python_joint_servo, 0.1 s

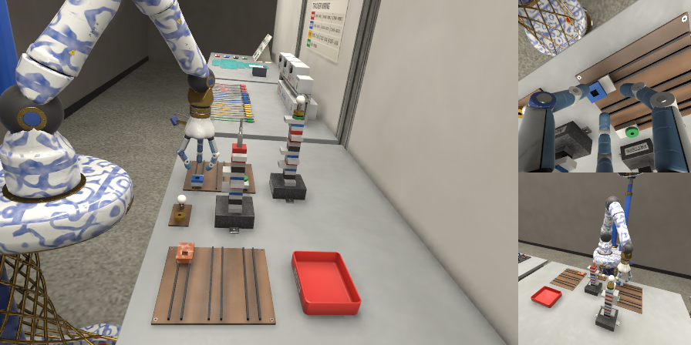R joints -26 28 15 117 -12 37 17, 378 247 73, 0 -1 -100, 86 51 -1, 50, tips 0 -33 146, 29 17 147, -29 17 147. Torso joints 581. Base. Camera 441 -706 513, 12 89 -43, 99 -8 10
arm.servo_j([-0.448, 0.484, 0.257, 2.042, -0.203, 0.648, 0.299])
arm.gripper.move(0.050)
arm.move_thumb(0.000, -0.033, 0.146)
arm.move_index(0.029, 0.017, 0.147)
arm.move_middle(-0.029, 0.017, 0.147)
torso.move(0.581)
base.move(0.000, 0.000, 0.000)

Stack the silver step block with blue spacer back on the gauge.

arm.servo_j([-0.462, 0.513, 0.242, 2.052, -0.214, 0.600, 0.326])
arm.gripper.move(0.051)
arm.move_index(0.029, 0.016, 0.147)
arm.move_middle(-0.029, 0.016, 0.147)
